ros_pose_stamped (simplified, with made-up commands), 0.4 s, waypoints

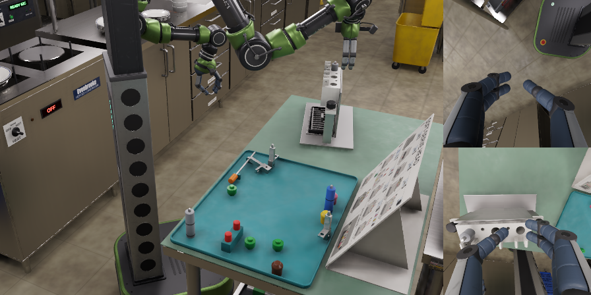R 586 -246 1169, -1 -9 -100, -41 -91 8, 28, tips 0 -23 145, 12 22 146, -12 22 147. L 249 227 911, 19 1 -98, -98 -4 -19, 20, tips 0 19 145, 12 -18 147, -12 -18 147. Base. Camera -266 -1610 1772, 25 82 -51, 96 -29 0
right_pose: {position: {x: 0.5864, y: -0.2462, z: 1.1691}, orientation: {x: 0.976, y: -0.212, z: 0.004, w: 0.043}}
right_gripper: {position: 0.0277}
right_thumb: {thumb_x: 0.0000, thumb_y: -0.0229, thumb_z: 0.1452}
right_index: {index_x: 0.0115, index_y: 0.0217, index_z: 0.1462}
right_middle: {middle_x: -0.0115, middle_y: 0.0221, middle_z: 0.1466}
left_pose: {position: {x: 0.2493, y: 0.2266, z: 0.9108}, orientation: {x: -0.718, y: 0.689, z: -0.067, w: 0.071}}
left_gripper: {position: 0.0203}
left_thumb: {thumb_x: 0.0000, thumb_y: 0.0190, thumb_z: 0.1453}
left_index: {index_x: 0.0115, index_y: -0.0184, index_z: 0.1470}
left_middle: {middle_x: -0.0115, middle_y: -0.0184, middle_z: 0.1470}
base: {forward: 0.0000, left: 0.0000, turn_left: 0.000}

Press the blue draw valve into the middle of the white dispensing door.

right_pose: {position: {x: 0.5777, y: -0.2841, z: 1.1432}, orientation: {x: 0.968, y: -0.245, z: 0.002, w: 0.045}}
right_gripper: {position: 0.0269}
right_thumb: {thumb_x: 0.0000, thumb_y: -0.0221, thumb_z: 0.1453}
right_index: {index_x: 0.0115, index_y: 0.0209, index_z: 0.1465}
right_middle: {middle_x: -0.0115, middle_y: 0.0222, middle_z: 0.1466}
left_pose: {position: {x: 0.2495, y: 0.2274, z: 0.9105}, orientation: {x: -0.718, y: 0.689, z: -0.067, w: 0.071}}
left_gripper: {position: 0.0208}
left_thumb: {thumb_x: 0.0000, thumb_y: 0.0192, thumb_z: 0.1453}
left_index: {index_x: 0.0115, index_y: -0.0183, index_z: 0.1470}
left_middle: {middle_x: -0.0115, middle_y: -0.0183, middle_z: 0.1470}
base: {forward: 0.0000, left: 0.0000, turn_left: 0.001}
